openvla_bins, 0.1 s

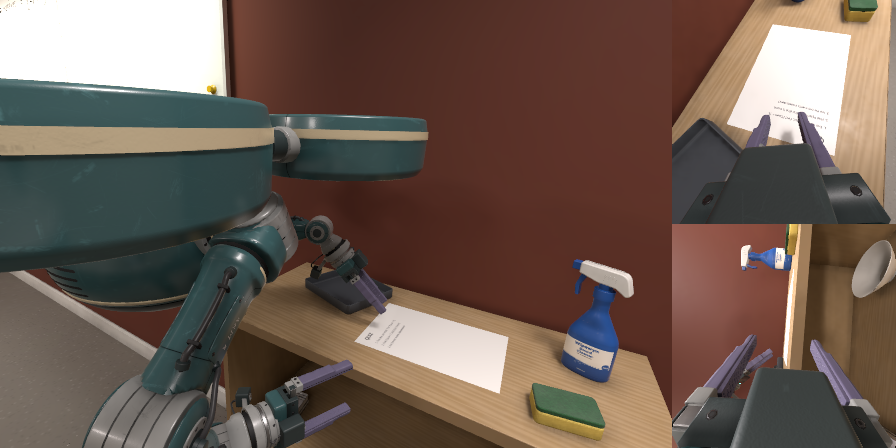R 13 288 607, 83 -12 54, -4 96 27, 80. L 107 188 826, 64 77 9, -17 26 -95, 40. Camera 459, 3 -96 -27

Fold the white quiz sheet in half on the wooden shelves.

128 131 129 128 128 128 255 128 132 129 128 128 128 128
